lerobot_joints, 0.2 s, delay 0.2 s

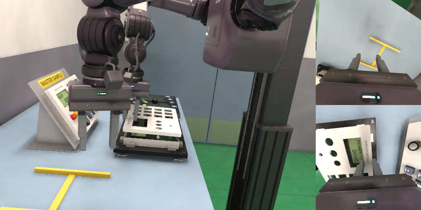R joints 100 3 -116 101 -64 5 -79, 381 35 92, 0 0 -100, 100 -8 0, 25. L joints 115 69 -125 103 -76 6 -133, 445 383 150, 0 0 -100, 97 26 0, 46. Torso joints 778. Base. Camera 391 883 378, -11 -96 -27, -99 9 9
{"right_j1.pos": 99.9, "right_j2.pos": 3.4, "right_j3.pos": -115.6, "right_j4.pos": 101.0, "right_j5.pos": -63.8, "right_j6.pos": 4.8, "right_j7.pos": -78.7, "right_grip.pos": 22, "left_j1.pos": 115.0, "left_j2.pos": 68.8, "left_j3.pos": -125.4, "left_j4.pos": 103.0, "left_j5.pos": -76.4, "left_j6.pos": 5.7, "left_j7.pos": -132.7, "left_grip.pos": 42, "t1.pos": 777.7, "forward.pos": 0.0, "left.pos": 0.0, "turn_left.pos": 0.0}

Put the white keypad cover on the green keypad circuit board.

{"right_j1.pos": 99.0, "right_j2.pos": 3.1, "right_j3.pos": -116.3, "right_j4.pos": 100.4, "right_j5.pos": -63.4, "right_j6.pos": 4.2, "right_j7.pos": -78.8, "right_grip.pos": 0, "left_j1.pos": 115.0, "left_j2.pos": 68.8, "left_j3.pos": -125.4, "left_j4.pos": 103.0, "left_j5.pos": -76.3, "left_j6.pos": 5.7, "left_j7.pos": -132.7, "left_grip.pos": 42, "t1.pos": 777.7, "forward.pos": -0.1, "left.pos": 0.1, "turn_left.pos": 0.0}
